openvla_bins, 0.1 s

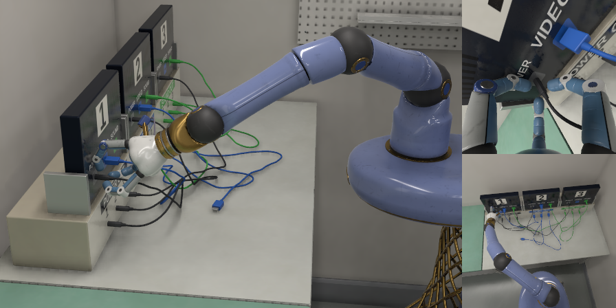R -265 49 1486, -86 43 29, 51 80 32, 29, tips 0 -22 132, 20 12 132, -20 11 132. Base. Camera 1645, 1 -91 -42

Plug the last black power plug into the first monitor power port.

131 125 126 128 128 128 40 128 130 127 125 126 126 130 126 126 128 128 128
